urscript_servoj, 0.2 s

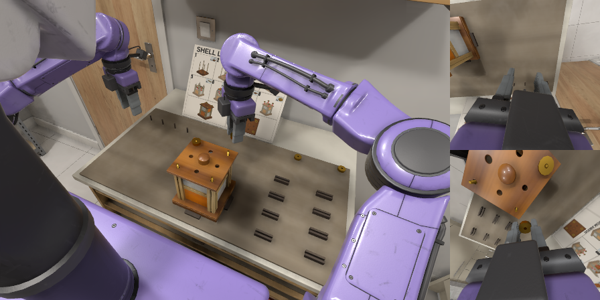R joints 125 13 75 83 -21 -108 -35, 476 9 224, 0 0 -100, 71 71 0, 26. L joints 109 69 94 103 -22 -142 -104, 461 345 217, 0 0 -100, 28 96 0, 44. Torso joints 724. Base. Camera 39 -136 626, 65 26 -71, 40 -92 3
servoj([2.1827, 0.2267, 1.3127, 1.4403, -0.3660, -1.8934, -0.6195]) # right
rq_move(185) # right
servoj([1.9106, 1.2075, 1.6430, 1.7999, -0.3866, -2.4802, -1.8187]) # left
rq_move(135) # left
set_torso([0.724])
set_base([0.000, 0.000, 0.0000])

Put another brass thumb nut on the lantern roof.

servoj([2.1759, 0.1937, 1.3832, 1.4901, -0.3665, -1.9069, -0.6971]) # right
rq_move(254) # right
servoj([1.9100, 1.2083, 1.6435, 1.8012, -0.3876, -2.4791, -1.8191]) # left
